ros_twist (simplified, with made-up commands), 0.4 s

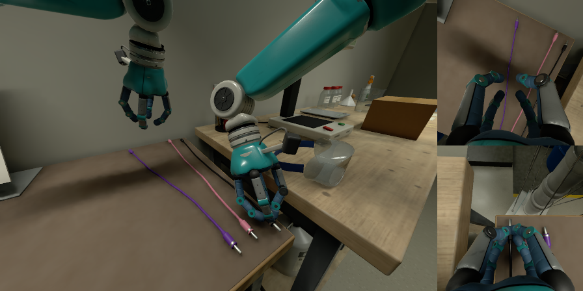R 350 -89 34, -52 -28 -80, 10 92 -39, 5, tips 0 -5 122, 6 0 122, 0 14 122, -13 0 122. L 515 175 158, 22 31 -92, 95 16 28, 32, tips 0 23 123, 22 0 123, 0 -23 123, -23 0 123. Base. Head 0 25. Camera 169 0 251, 91 0 -42, 0 -100 0

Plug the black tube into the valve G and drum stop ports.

right_twist: {linear: {x: -0.083, y: -0.055, z: 0.020}, angular: {x: 0.52, y: -0.07, z: 0.16}}
right_gripper: {position: 0.000}
right_thumb: {thumb_x: 0.000, thumb_y: 0.000, thumb_z: 0.000}
right_index: {index_x: -0.003, index_y: 0.000, index_z: -0.003}
right_middle: {middle_x: 0.000, middle_y: -0.003, middle_z: -0.001}
right_ring: {ring_x: 0.003, ring_y: 0.000, ring_z: -0.001}
left_twist: {linear: {x: 0.139, y: -0.085, z: -0.081}, angular: {x: 0.37, y: -0.36, z: -0.44}}
left_gripper: {position: 0.032}
left_thumb: {thumb_x: 0.000, thumb_y: 0.000, thumb_z: 0.000}
left_index: {index_x: 0.000, index_y: 0.000, index_z: 0.000}
left_middle: {middle_x: 0.000, middle_y: 0.000, middle_z: 0.000}
left_ring: {ring_x: 0.000, ring_y: 0.000, ring_z: 0.000}
cmd_vel: {linear: {x: 0.000, y: 0.000}, angular: {z: 0.000}}
head: {pan: 0.00, tilt: 0.00}
